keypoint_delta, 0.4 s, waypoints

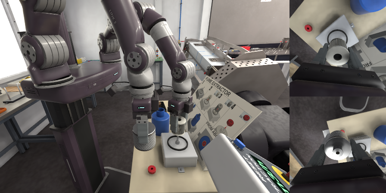R -15 274 352, 0 100 0, 3 0 100, 72. L 124 342 466, -1 100 0, 74 0 68, 55. Base. Camera 1348, -2 41 91, 100 4 0

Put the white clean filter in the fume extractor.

R500500500500499510500499490 L499550501494501491509501504 B500500500
